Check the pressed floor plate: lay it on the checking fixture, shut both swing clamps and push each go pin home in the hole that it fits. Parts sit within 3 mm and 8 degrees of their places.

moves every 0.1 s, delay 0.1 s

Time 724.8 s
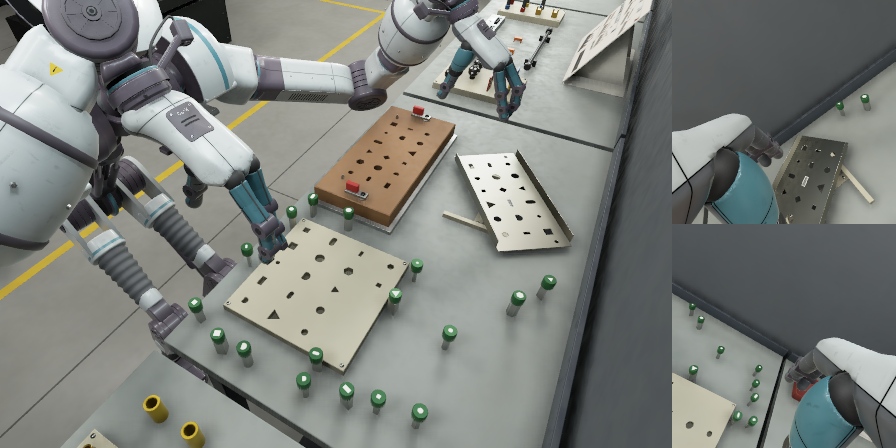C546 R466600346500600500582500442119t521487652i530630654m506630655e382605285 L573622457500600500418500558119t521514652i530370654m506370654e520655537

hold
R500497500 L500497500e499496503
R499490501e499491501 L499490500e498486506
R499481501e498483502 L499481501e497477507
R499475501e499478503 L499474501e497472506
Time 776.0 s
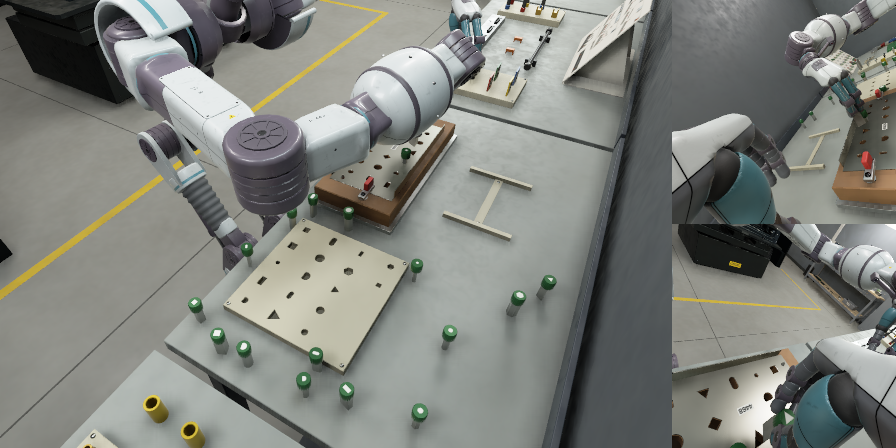C546 R549651478499600501492498600013t521541653i534573655m509576654e474601375 L589637547507591460485541590050t521477654i530407654m506407654e501617666

R500508501e499505499
R499505500e499503499
Re499501499
R500500500501500500500
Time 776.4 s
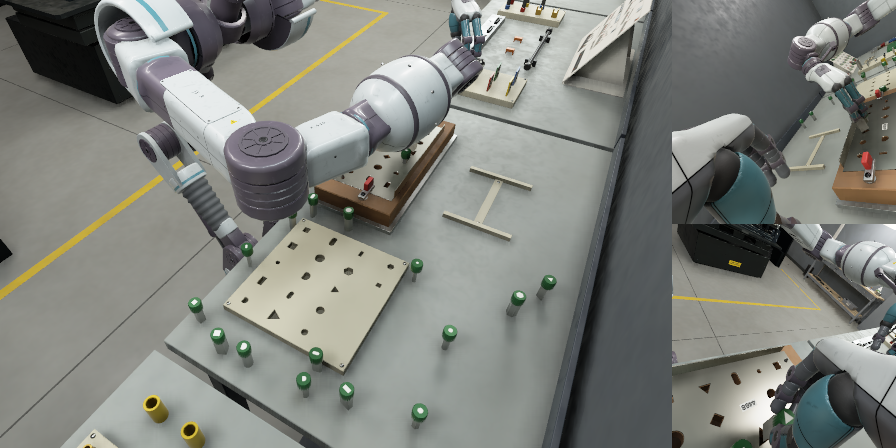C546 R549654479500600502492498600013t522541653i534574655m509576654e474603375 L588637547507591459485541590050t521477654i530407654m506407654e501618666

hold
R500500500
R500500499
R499500498499500499500
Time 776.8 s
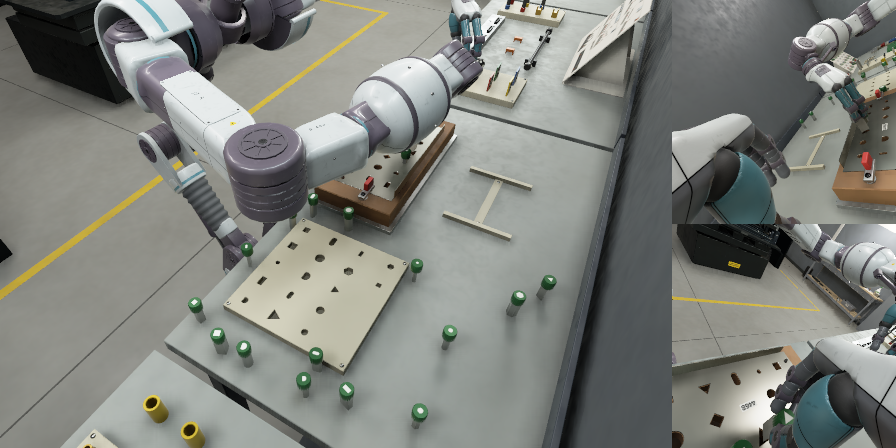C546 R549654479500600503492497600013t522541653i534574655m509576654e474604375 L588637547507591459485541590050t521477654i530407654m506407654e502618666

R498500497499500498500
R499502498
R500504500500499499500
R501505500
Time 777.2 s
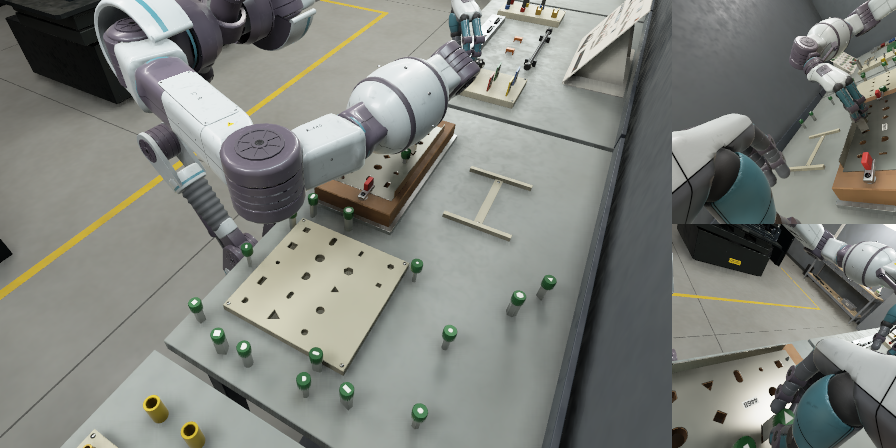C546 R548655478501600502492498600013t522541653i534574655m509576654e473604374 L588637547507591459485541590050t521477654i530407654m506407654e502618666

R501504500500500500500
R500504500t502517495
R500503500
R500502500
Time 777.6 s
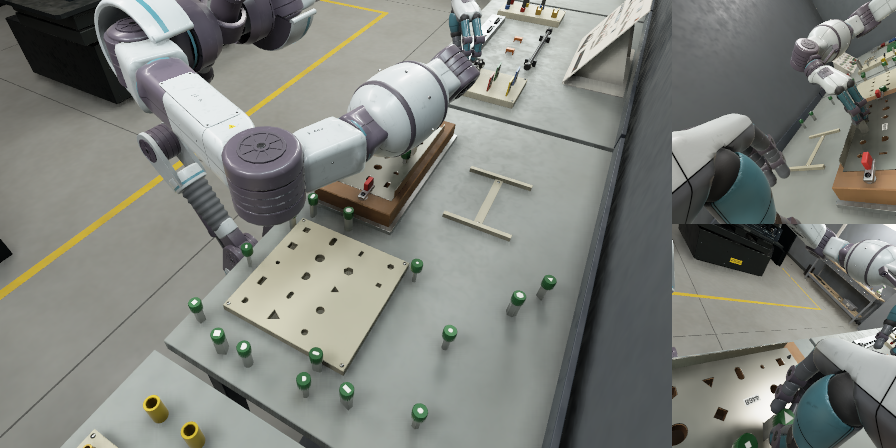C546 R548657478502600502491498600013t522541653i534574655m509576654e473605374 L588637547507591459485541590050t521477654i530407654m506407654e502618666

hold
hold
hold
R500504500
R499508501e499502500
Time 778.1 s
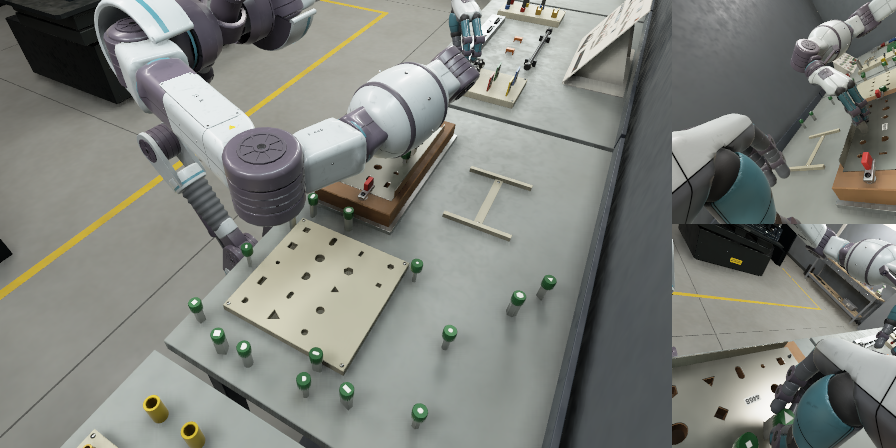C546 R549657478502600502491498600013t522541653i534574655m509576654e473606374 L588637547507591459485541590050t521477654i530407654m506407654e502618666

R500509500e499503500
R501508499e500502500
R500507500
R500503500t501512496i498492497m500494497
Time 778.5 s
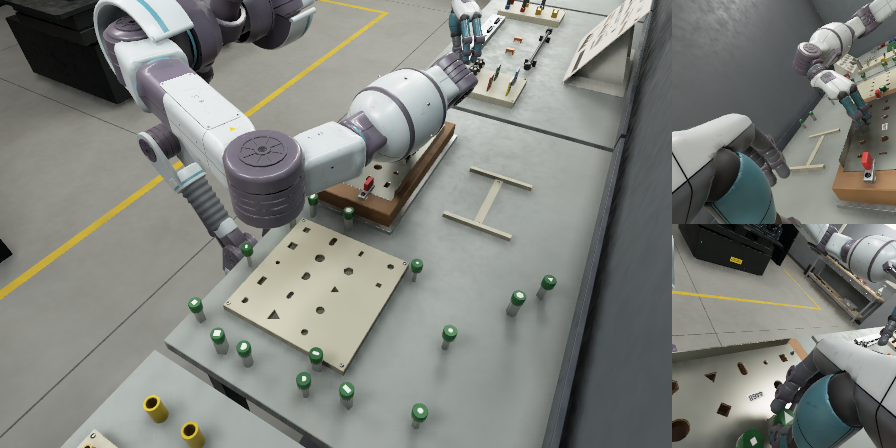C546 R549661478502600502491498600013t522541653i534574655m509576654e473607374 L588637547507591460485541590050t521477654i530407654m506407654e501617666

Rt500504499i499497499m500498499
Rt500499500i500501500m500501500
hold
Rt500499500i500501500m500501500
